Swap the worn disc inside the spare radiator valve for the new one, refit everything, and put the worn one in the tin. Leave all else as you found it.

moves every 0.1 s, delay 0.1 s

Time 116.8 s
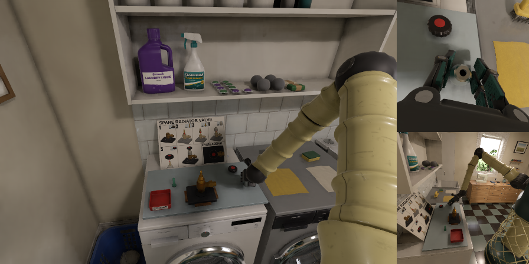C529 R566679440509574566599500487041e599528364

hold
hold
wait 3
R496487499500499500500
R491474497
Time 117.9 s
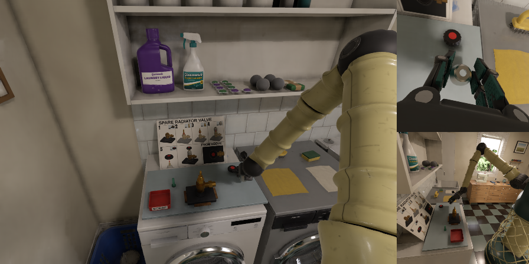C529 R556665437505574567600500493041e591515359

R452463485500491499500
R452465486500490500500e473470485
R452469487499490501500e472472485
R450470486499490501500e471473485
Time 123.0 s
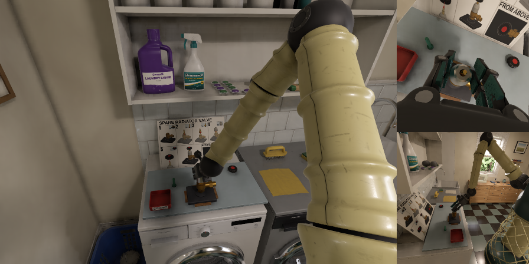C529 R502653422484574565597500524041e562504362

hold
R500497499
R500491499
R499491500
R499495499
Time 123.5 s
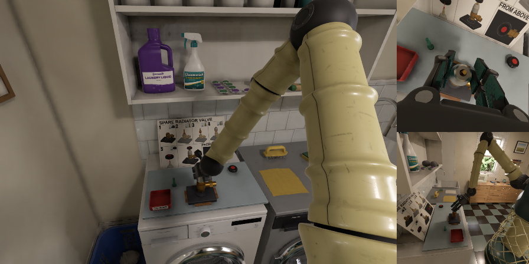C529 R502652422483574565597500524041e563502360

hold
hold
hold
hold
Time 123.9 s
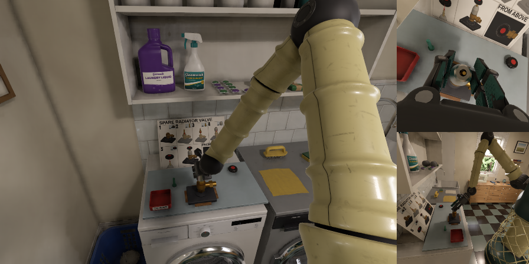C529 R502651422484574565597500524041e562501360

R500499500
R500500500
R501504500
R500507500
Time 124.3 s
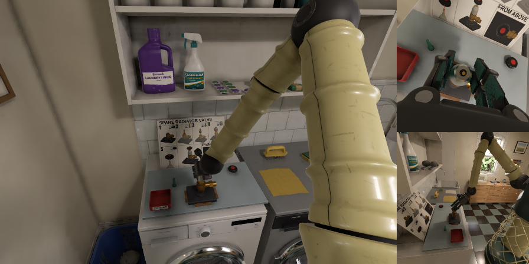C529 R502651422484574565597500524041e562502360

R500507500
R500506500
R500505499
hold
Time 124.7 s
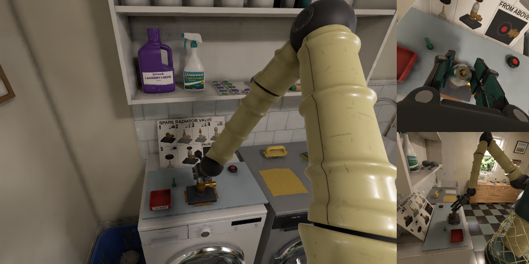C529 R502653422483574565597500524041e563504362

hold
R500497500
R500491500
R499491500
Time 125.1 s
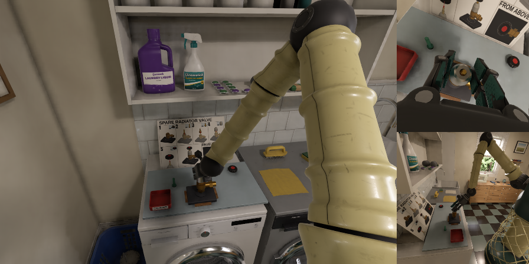C529 R502653422483574565597500524041e563504361

R499495499
hold
hold
hold
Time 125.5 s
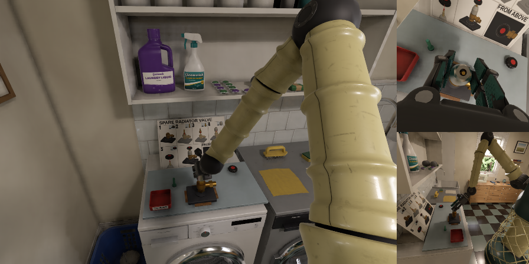C529 R502651422484574565597500524041e563502360

R500499499
hold
R500499498
R500502499
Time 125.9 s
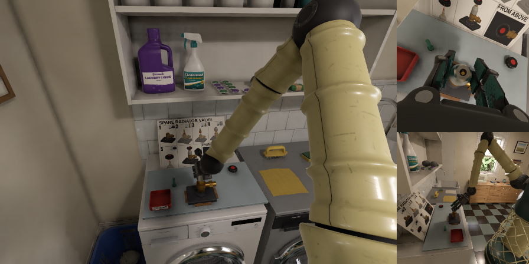C529 R502651422484574565597500524041e563502360

R500505499
R500507499
R500508500
R500505500
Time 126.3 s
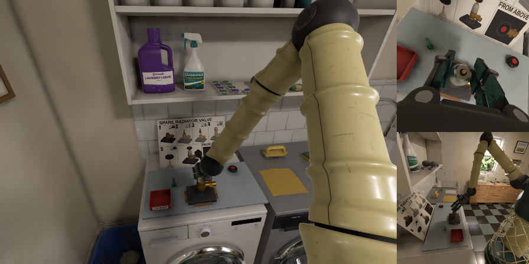C529 R502653422484574565597500524041e564504361

R500502499e495500501
Re494498499
hold
hold
